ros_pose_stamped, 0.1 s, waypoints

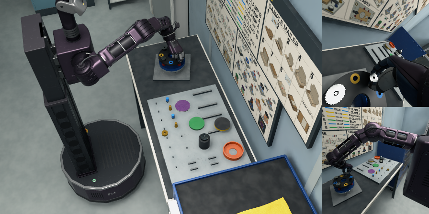R 538 30 118, 1 0 -100, 30 -95 0, 18, tips 12 24 105, 20 55 105, 5 54 105, -9 36 47, -18 35 43. Base. Camera 129 -1400 1577, 12 61 -78, 96 -28 -7
pose: {position: {x: 0.5375, y: 0.0299, z: 0.1180}, orientation: {x: 0.988, y: 0.153, z: 0.003, w: 0.000}}
gripper: {position: 0.0181}
thumb: {thumb_x: 0.0120, thumb_y: 0.0239, thumb_z: 0.1046}
index: {index_x: 0.0200, index_y: 0.0548, index_z: 0.1054}
middle: {middle_x: 0.0052, middle_y: 0.0543, middle_z: 0.1047}
ring: {ring_x: -0.0086, ring_y: 0.0355, ring_z: 0.0469}
little: {little_x: -0.0181, little_y: 0.0348, little_z: 0.0428}
base: {forward: 0.0000, left: 0.0000, turn_left: 0.000}

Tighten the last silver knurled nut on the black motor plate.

pose: {position: {x: 0.5385, y: 0.0284, z: 0.1183}, orientation: {x: 0.988, y: 0.154, z: 0.001, w: 0.000}}
gripper: {position: 0.0360}
thumb: {thumb_x: 0.0126, thumb_y: 0.0141, thumb_z: 0.1047}
index: {index_x: 0.0202, index_y: 0.0631, index_z: 0.1053}
middle: {middle_x: 0.0052, middle_y: 0.0627, middle_z: 0.1048}
ring: {ring_x: -0.0086, ring_y: 0.0345, ring_z: 0.0499}
little: {little_x: -0.0181, little_y: 0.0338, little_z: 0.0457}
base: {forward: -0.0002, left: -0.0002, turn_left: 0.000}
